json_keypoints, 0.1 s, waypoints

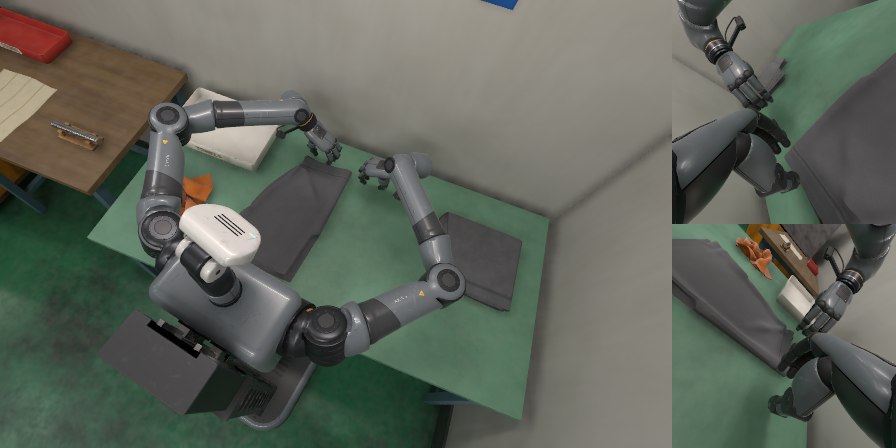R 629 -92 137, 14 1 -99, -1 100 0, 38, tips 17 20 124, 26 74 124, 6 74 125, -15 74 121. L 633 106 134, 14 0 -99, -2 100 0, 38, tips 17 -20 124, 26 -74 125, 6 -74 124, -15 -74 121. Base. Camera -40 -246 1162, 41 16 -90, 50 -86 8
{"right": {"points": [611.8, -92.6, 256.1, 629.3, -120.8, 137.2, 628.7, -63.2, 137.4], "thumb": [17.0, 19.6, 123.7], "index": [26.0, 73.8, 124.4], "middle": [5.6, 73.7, 124.9], "ring": [-15.0, 74.0, 121.4]}, "left": {"points": [615.9, 106.3, 253.1, 632.3, 134.9, 134.2, 633.3, 77.2, 134.4], "thumb": [17.0, -19.7, 123.7], "index": [26.0, -73.9, 124.6], "middle": [5.6, -73.9, 124.3], "ring": [-15.0, -74.0, 121.2]}, "base": [0.0, 0.0, 0.000]}

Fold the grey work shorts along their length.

{"right": {"points": [611.0, -93.9, 256.0, 628.5, -122.1, 137.2, 628.3, -64.5, 137.4], "thumb": [17.0, 19.9, 123.6], "index": [26.0, 73.5, 124.9], "middle": [5.6, 74.3, 123.9], "ring": [-15.3, 73.8, 121.4]}, "left": {"points": [616.5, 104.0, 252.8, 632.9, 133.0, 133.9, 633.8, 75.2, 134.0], "thumb": [17.3, -19.3, 123.6], "index": [25.7, -74.2, 124.6], "middle": [5.6, -73.1, 124.5], "ring": [-15.3, -73.8, 121.2]}, "base": [0.0, 0.0, 0.096]}
